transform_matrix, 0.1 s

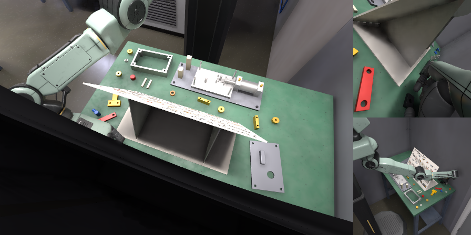R 729 -154 831, 22 4 -97, -16 99 1, 25, tips 22 26 128, 22 87 130, 7 53 90, -13 48 80. Base. Camera 787 136 1405, -37 -14 -92, -33 94 -1
matrix: -0.962 -0.156 0.223 0.729 -0.150 0.988 0.041 -0.154 -0.226 0.006 -0.974 0.831; gripper: 0.025; thumb: 0.022 0.026 0.128; index: 0.022 0.087 0.130; middle: 0.007 0.053 0.090; ring: -0.013 0.048 0.080
base: 0.000 0.000 0.000

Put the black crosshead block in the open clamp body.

matrix: -0.961 -0.156 0.230 0.729 -0.152 0.988 0.037 -0.154 -0.233 0.000 -0.973 0.826; index: 0.022 0.087 0.131; middle: 0.007 0.053 0.089; ring: -0.013 0.048 0.079
